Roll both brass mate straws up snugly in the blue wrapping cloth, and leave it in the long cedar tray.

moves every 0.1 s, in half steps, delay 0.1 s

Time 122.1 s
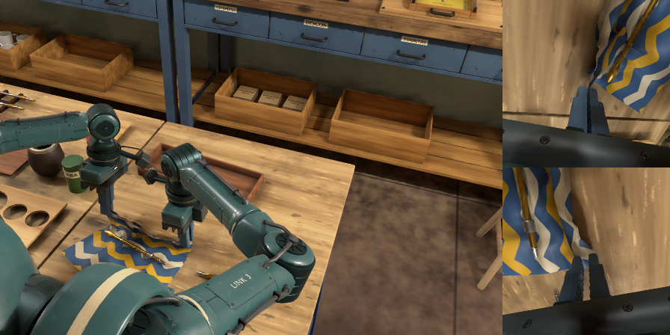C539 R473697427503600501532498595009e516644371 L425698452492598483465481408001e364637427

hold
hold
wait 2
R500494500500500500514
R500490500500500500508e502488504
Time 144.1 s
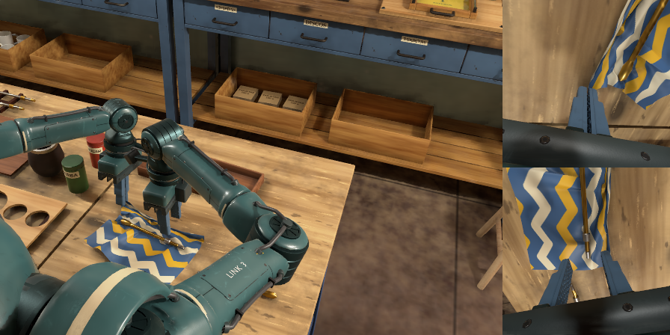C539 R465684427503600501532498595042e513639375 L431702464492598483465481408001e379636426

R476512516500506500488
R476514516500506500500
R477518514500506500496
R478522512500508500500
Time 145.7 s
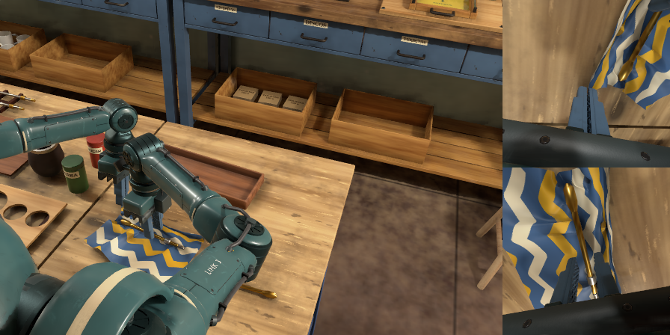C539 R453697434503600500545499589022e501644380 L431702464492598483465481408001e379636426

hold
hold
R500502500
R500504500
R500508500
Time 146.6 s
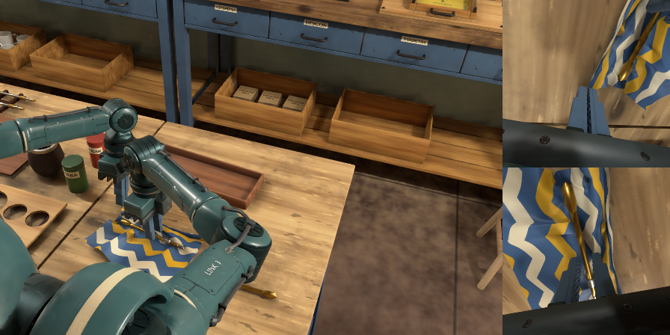C539 R453698434503600500546499589017e500645380 L431702464492598483465481408001e379636426

R500510500
R500506500
R500502500
hold
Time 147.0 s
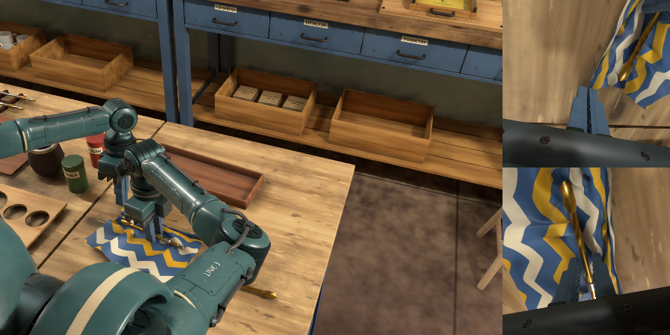C539 R453700434503600500546499589017e500646379 L431702464492598483465481408001e379636426

hold
R500500500500500500491
R500500500500500500491
R500500500500500500494
hold
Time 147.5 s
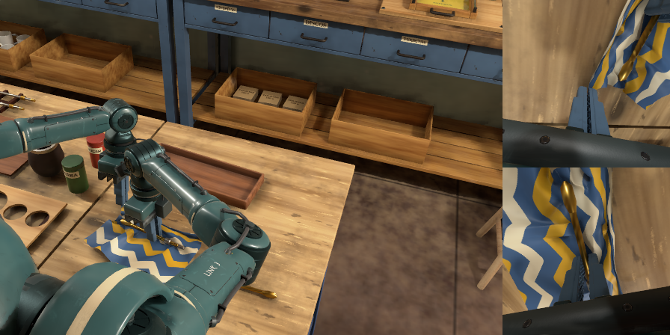C539 R453700434503600500546499589007e500646379 L431702464492598483465481408001e379636426

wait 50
R500492500
R500486500e508488503
R500482500
R502482501
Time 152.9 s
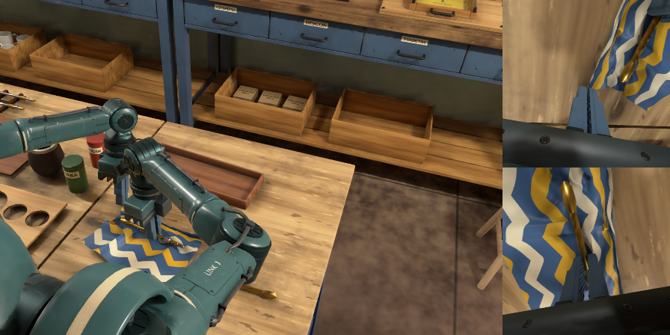C539 R453699434503600500546499589007e501645380 L431702464492598483465481408001e378636426

R502482501
R500482500
R500482500
R500484500
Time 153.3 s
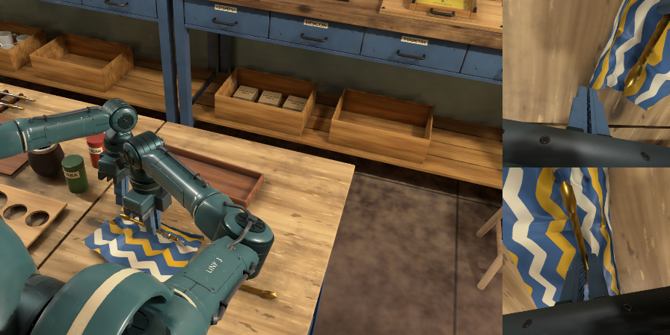C539 R453695434503600500546499589007e501643380 L431702464492598483465481408001e378636426

R500490500
hold
hold
hold
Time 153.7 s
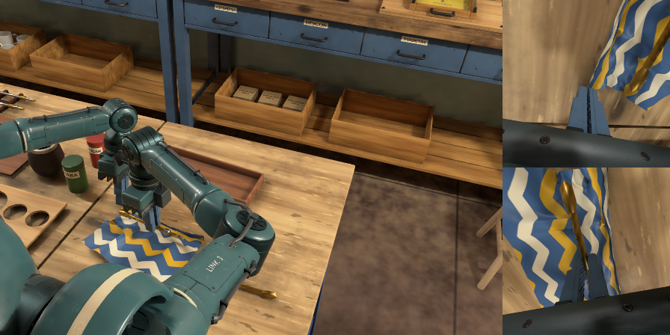C539 R453693434503600500546499589007e502642381 L431702464492598483465481408001e378636426

R503494499
R507490497
R512488496500498500500
R516488494
R520488491500496500500
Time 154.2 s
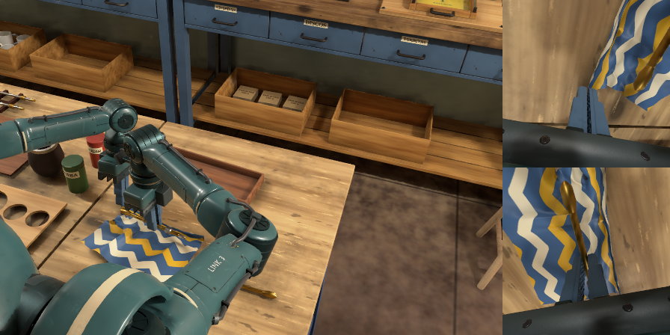C539 R455691433503600500545499589007e503641380 L431702464492598483465481408001e378636426

R525490487
R531490484500498500500
R537488483500498500500
R543490480500496500500
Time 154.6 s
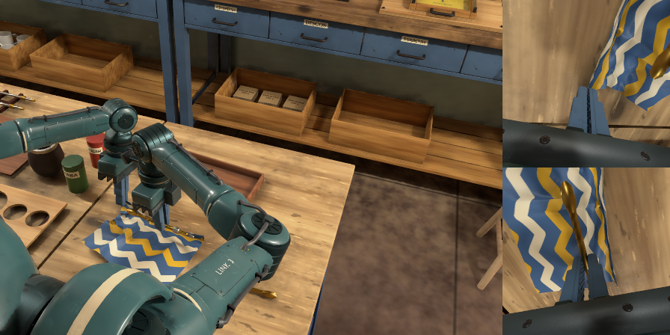C539 R460689431503600500543498590007e508641378 L431702464493598483465481408001e378636426

R549492479500496500500
R554494478500496500500
R560494476500496500500
R561498475500496500500
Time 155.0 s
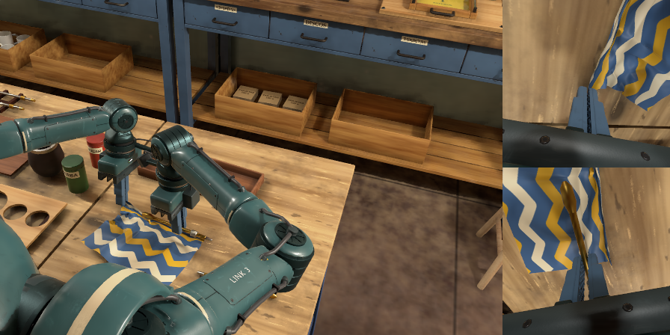C539 R470687427503600501541498591007e517640372 L431702464493598483465481408001e378636426

R563502476498496499500
R561504475498496499500
R562506473500496500500e540490459
R559508474
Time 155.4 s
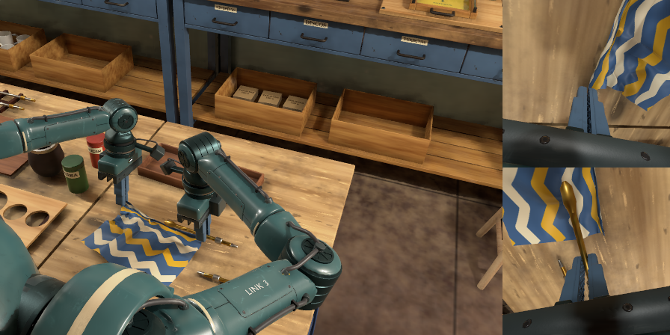C539 R483687421504600500538498592007e525640364 L431702464493598483465481408001e378636426

R557508474500496500500
R553510477
R551512480498496499500
R542518482
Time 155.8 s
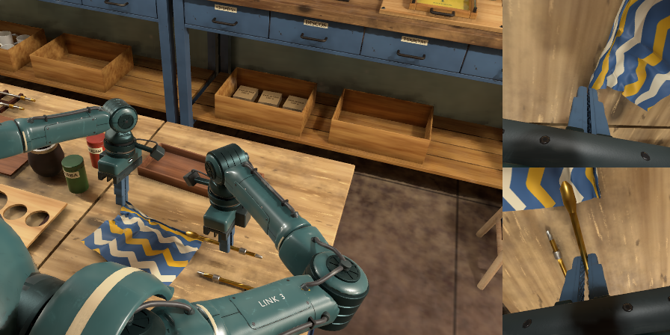C539 R495689416503600501536498593007e533638356 L431702464492598483465481408001e379636426

R537522483500498500500
R529522488500498500500
R523522491500496500500
R517522492
